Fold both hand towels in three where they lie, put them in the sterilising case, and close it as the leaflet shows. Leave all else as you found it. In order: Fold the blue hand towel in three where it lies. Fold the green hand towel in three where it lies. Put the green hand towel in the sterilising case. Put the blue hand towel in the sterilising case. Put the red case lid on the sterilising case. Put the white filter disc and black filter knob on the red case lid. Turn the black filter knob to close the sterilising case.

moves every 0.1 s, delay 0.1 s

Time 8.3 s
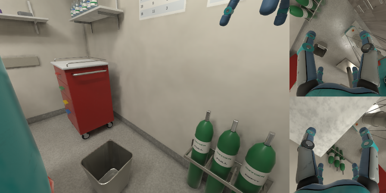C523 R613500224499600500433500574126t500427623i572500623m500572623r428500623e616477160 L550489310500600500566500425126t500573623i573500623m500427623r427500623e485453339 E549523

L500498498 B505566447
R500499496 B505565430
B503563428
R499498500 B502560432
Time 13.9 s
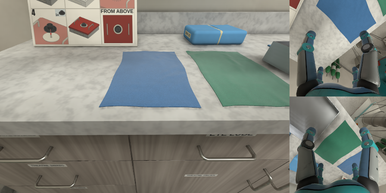C539 R578494313500600499400500498126t500427623i572500623m500572623r428500623e628471272 L471483323500600500600500500126t500573623i574500622m500427623r426500622e407447294 E500539

Li519500488r481500488
hold
Li509500493r491500493
hold
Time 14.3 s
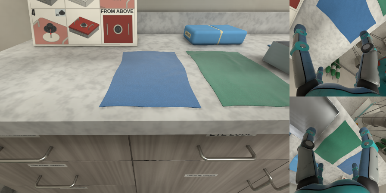C539 R578494313500600499400500498126t500427623i572500623m500572623r428500623e628471272 L471483323500600500600500500126t500573623i593500611m500427623r407500611e407447294 E500539

hold
hold
Ri504500498r496500498
Ri512500494r488500494
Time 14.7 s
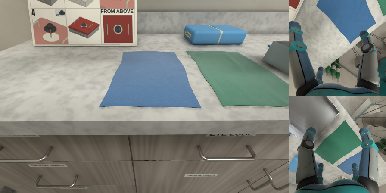C539 R578494313500600499400500498126t500427623i574500623m500572623r426500623e628471272 L471483323500600500600500500126t500573623i596500609m500427623r404500609e407447294 E500539

Ri512500494r488500494
Ri518500488r482500488
Ri515500489r485500489
hold
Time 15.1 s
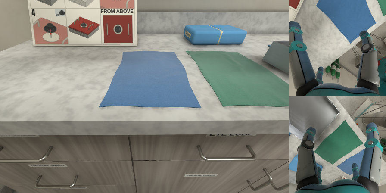C539 R578494313500600499400500498126t500427623i590500613m500572623r410500613e628471272 L471483323500600500600500500126t500573623i596500609m500427623r404500609e407447294 E500539

hold
Ri502500499r498500499
R499498499500499500500t500504500i501500499m500496500r499500499 L500499498500499500500t500496500m500504500
R493501497500493500500t500512500m500488500e499497501 L501503496500493500500t500488500m500512500e498495498
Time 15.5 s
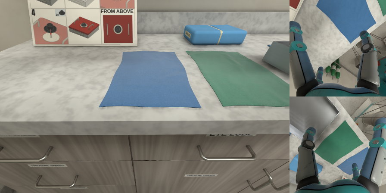C539 R578493313500600499400500498126t500428623i597500608m500572623r403500608e628471272 L471483323500600500600500501126t500572623i596500609m500428623r404500609e407447294 E500539

R486505496500486500500e498493503 L501507494500486500500m500512500e496492497
R483506496500484500500t500510500m500490500e497492504 L501509492500484500500t500490500m500511500e496495497
R483506496500483500500t500507500m500490500e496493505 L502510492500483500500t500493500m500511500
R483506495500483500500t500506500m500489500e497493504 L502510492500483500500t500494500m500511500
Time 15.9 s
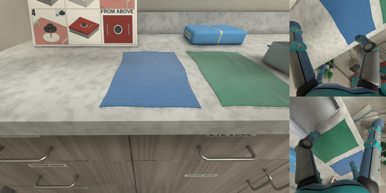C539 R570497312500600499404500472100t500442624i593500612m500556624r407500612e627468274 L472488320500600500596500527100t500558623i596500609m500444624r404500609e406445293 E500539

R483506496501483501500t500505500m500489500e496492505 L502509493500483500500t500495500m500511500
R483507496500483501500t500506500m500489500e495493505 L501509492500484500500t500494500m500511500
R483507496500484500500t500507500m500489500e494493506 L501510492500484500500t500493500m500511500
R483506496500484500500t500508500m500489500e493492507 L502510493501483500500t500492500m500512500
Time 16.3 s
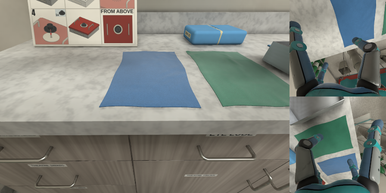C539 R563500311500600499413500451083t500449624i592500612m500545624r408500612e624465276 L472492317500600500588500547082t500551623i596500609m500455624r404500609e405446293 E500539

R483506495500483500500t500508500m500488500e493494507 L502510493500483500500t500492500m500512500
R483506495501483500500t500508500m500488500e492498508 L502509492500484500500t500492500m500512500
R483507495500484500500t500507500m500487500 L502511492500484500500t500493500m500513500
R483506496500484500500t500511500m500487500 L502510493500483500500t500488500m500513500
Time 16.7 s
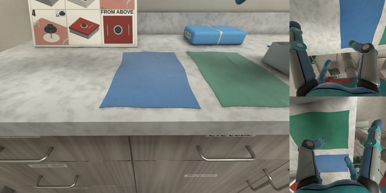C539 R556504309501600499428500431060t500458624i592500612m500532624r408500612e621464280 L473498314499600500573500568059t500542624i596500609m500469624r404500609e404448293 E500539

R483506496500483500500t500512500m500494500 L502509493500483500500t500488500m500506500
R483506496500483501500t500513499m500493499 L501509492500483500500t500487499m500506499
R483506496500483501500t500513499 L501510492500484500500t500487499
R483506496500483500500t500506498i503500497m500488496r497500497 L502510493500484500500t500494498i499500501m500513496r501500501e499510502
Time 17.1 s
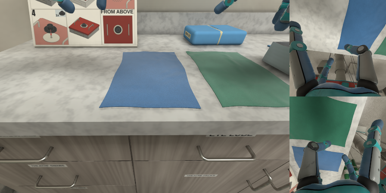C539 R548508307500600499448499414037t500473623i592500612m500523623r408500612e616467284 L474503311499600500553500585036t500527623i596500609m500477623r404500609e404449293 E500539

R483506496501484500500t500502500i504500497m500498500r496500497 L502510493500483500500t500498500i501500500m500501500r499500500e500511502
R484506496501484500500t500503499m500494498 L502510493501483500500t500497499m500505498
R484506495500483500500t500512496i501500499m500486493r499500499 L502509493501483500500t500488496i496500503m500513494r504500503
R483506496500483500500t500500501i503500497m500501500r497500497 L502509492500484500500t500500501i499500501m500499500r501500501
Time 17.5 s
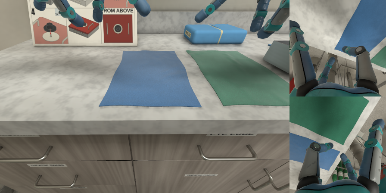C539 R540511306501600500475500403017t500482621i593500611m500512619r407500611e610470288 L475508308499600501527500596017t500518621i594500611m500487619r406500611e404452294 E500539

R482507496500484500500t500504499i501500499m500495498r499500499 L502510492500484500500t500496499i499500500m500505498r501500500
R483507496500484500500t500496503i503500497m500511505r497500497 L502510492500483500500t500504503i503500497m500490504r497500497
R483506496500483500500i502500498m500508503r498500498 L502510492500483500500i503500497r497500497
R483506496500483501500 L502510493500484500500
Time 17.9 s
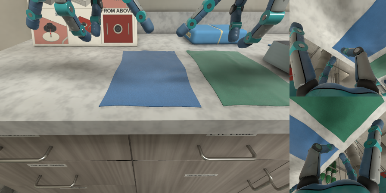C539 R533514304501600500497500400025t500479623i592500612m500518622r408500612e603472292 L475513305499600500505500600025t500521623i595500610m500482622r405500610e405453294 E500539

R483507496500484501500i502500498r498500498 L501509493500484500500
R484507496500484500500i502500498r498500498 L502509492500483499500
R484508496501484500500i502500498r498500498 L502512492500484499500
R485517494501490500500 L503520493500491500500
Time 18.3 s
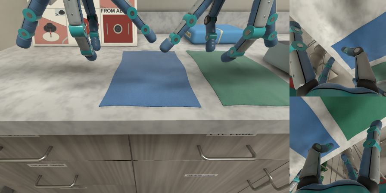C539 R526518303500600500522500402029t500478623i591500613m500521623r409500613e597475294 L476518302500600500480500598029t500521623i596500608m500479623r404500608e405456295 E500539

R488527492 L504528494500497500500
R489531492 L504532494
R489529492 L504529494
R493518494 L502517495
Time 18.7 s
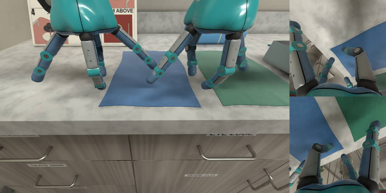C539 R521532300501600500524500403029t500478623i590500614m500521623r410500614e593483295 L478532300500600500477500597029t500521623i596500608m500479623r404500608e408464296 E500539

hold
hold
hold
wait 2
R500497499
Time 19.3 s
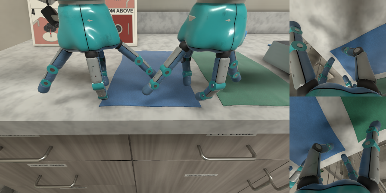C539 R520533300500600500524500403029t500478623i590500614m500521623r410500614e593484295 L478533300500600500477500597029t500521623i596500608m500479623r404500608e408465297 E500539

R500496498 L500497499
hold
L500497499
hold
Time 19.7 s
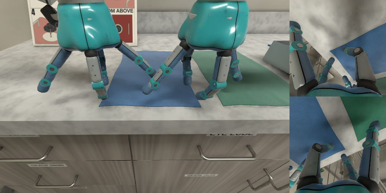C539 R520533299500600500524500403029t500478623i590500614m500521623r410500614e593483295 L478533300500600500477500597029t500521623i596500608m500479623r404500608e408465297 E500539

hold
R500507501 L501506500
R499514502 L502512500500500501500
R499513501 L502512500
R500509500 L501508499
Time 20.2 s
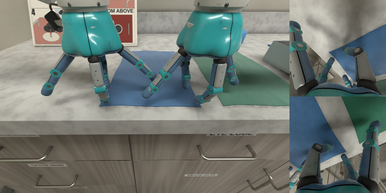C539 R520537300500600500524500403029t500478623i590500614m500521623r410500614e592486294 L479537300499600500477500597029t500521623i596500608m500479623r404500608e409467297 E500539

L500504499
Lt500501500
Rt500499500 Lm500499501
Rm500502501 Lm500498501
Rt500504500i506500495m500498501r494500495 Lt500497500m500502501
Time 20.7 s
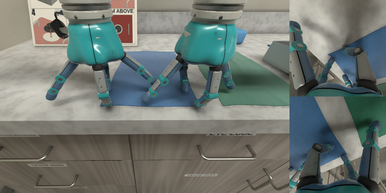C539 R520538300500600501524501403028t500479623i590500614m500520622r410500614e592486294 L479538300499600500477500597028t500521623i596500608m500480622r404500608e409468297 E500539

Rm500497501 L499501499t500496501m500503501
R500501499i506500495 L499500499
Rt500504501m500497501 Lt500496500m500504500
Rt500504501m500497501 Lt500495500m500504500
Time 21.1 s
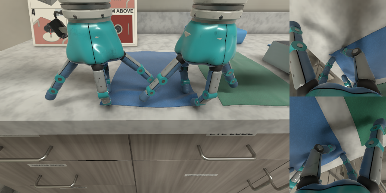C539 R520538300500600500524500403019t500484623i596500609m500516622r405500610e592486294 L479538300499600500477500597020t500517623i596500608m500483623r404500608e409468297 E500539

Rt500504501m500497501r499500499 Lt500495500m500504500
Rt500505500m500496500 Lt500496500m500504500
Rt500505500m500496500 Lt500496500m500504500
Rt500505500m500496500 Lt500496501m500504501
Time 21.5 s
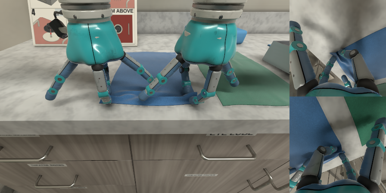C539 R520538300500600501524500403008t500490623i596500609m500512622r405500610e592486294 L479538300499600500477500597009t500510623i596500608m500488622r404500608e409468297 E500539

Rt500504501m500497501 L500500499t500496501m500503501
Rt500504501m500497501 Lt500496501m500504501
Rt500504501m500497501 Lt500495500m500505500
Rt500505500m500495500 Lt500494500m500505500
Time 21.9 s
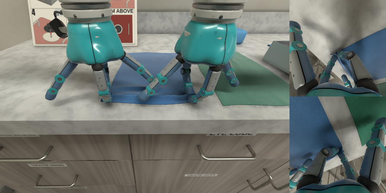C539 R520538300500600501524501403001t500495624i596500609m500509624r405500610e592486294 L479537300499600500477500597002t500506624i596500608m500491624r404500608e409468297 E500539

Rt500502499m500498499 Lt500497499m500503499
Rt500507496i499500501m500491495r500500499 Lt500493496i498500502m500510495r502500502
Rt500511494i496500503m500486492r502500502 Lt500489493i496500504m500516491r504500504
Rt500512494i493500506m500484492r505500504 Lt500488493i495500504m500517491r505500504
